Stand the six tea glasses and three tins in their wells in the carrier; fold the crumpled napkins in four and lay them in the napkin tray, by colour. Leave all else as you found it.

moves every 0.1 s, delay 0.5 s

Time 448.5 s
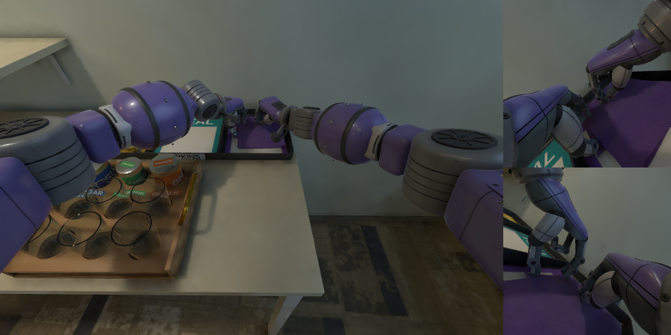C546 R505596400472583549458444571000t515544624i523551625m506550625r490543555e562547298 L487595393510596525465527410041t514480624i524425625m506424625r490460566e431544298 E500546

R500501503 Lt501504500
R500501504
R499501505 Lt501504501
R500501506
R500500506 Lt501503501
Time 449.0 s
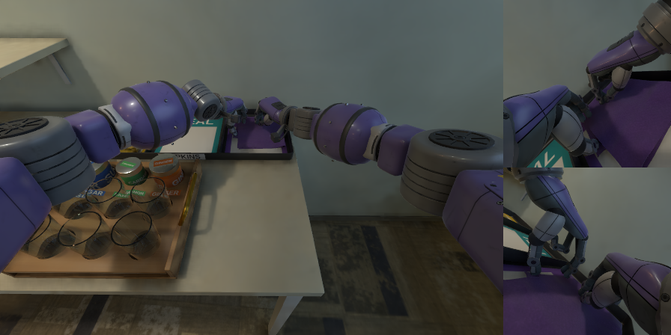C546 R505596400472583549458444571000t515544624i523551625m506550625r490543555e562548298 L487595393510596525465527410040t514480624i524425625m506424625r490460566e431544298 E500546

R500501506
R500501507
R500501507 Lt501504500
R500500506
R501500505 L500501500
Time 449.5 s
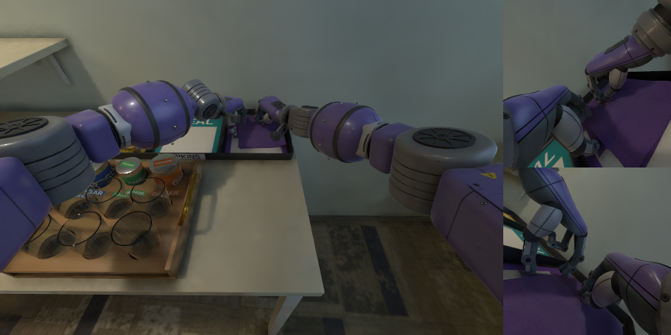C546 R505597403472583549458444571000t515544624i523551625m506550625r490543555e556547299 L487595393510596525465527410042t515481625i524425625m506424625r490460566e431543298 E500546

R501500504
R499500503
R500500503
hold
hold
